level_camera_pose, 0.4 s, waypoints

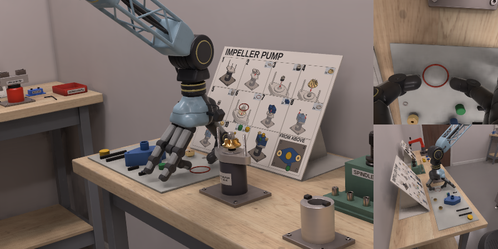R -5 464 1449, 0 100 0, -83 0 -55, 47, tips 0 -36 158, 30 119 162, 0 34 160, -30 125 157. Base. Camera 1334, -2 24 97, 100 8 0
R499616612500600500417500445047t500500500i500500500m500500500r500500500 B500500500

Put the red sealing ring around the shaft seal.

R499618612500600500417500445047t500500501i500502498
